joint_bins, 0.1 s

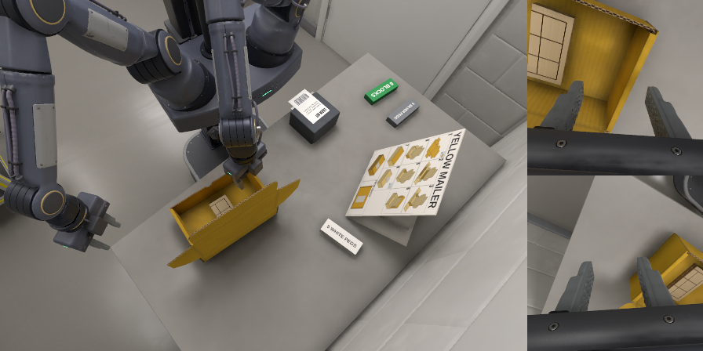R joints 28 17 -21 98 3 50 -90, 357 -506 206, 14 9 -99, -64 77 -2, 44. L joints -72 67 -38 90 24 47 46, 385 -138 133, 8 3 -100, -27 96 1, 64. Torso joints 582. Base. Camera 699 -299 964, -32 21 -92, 55 83 0

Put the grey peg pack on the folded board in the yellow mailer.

128 128 128 128 128 128 128 103 129 121 122 144 129 122 131 147 128 128 128 128
